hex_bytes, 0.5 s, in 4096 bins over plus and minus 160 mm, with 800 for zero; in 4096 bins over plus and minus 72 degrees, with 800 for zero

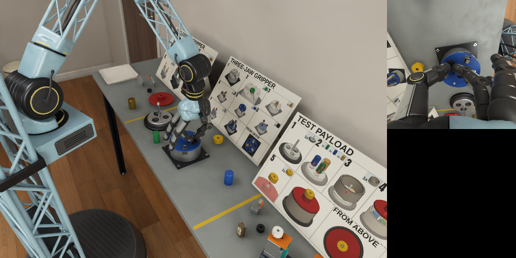R 6 680 843, 0 100 0, -95 0 -31, 2, tips 0 -13 173, 30 97 176, 0 12 176, -30 101 174. Camera 784, 0 61 79, 100 0 0

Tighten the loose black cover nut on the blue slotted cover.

8128067B38027FC7F8F4380075C8368008CC78B8008E484D8008C0782
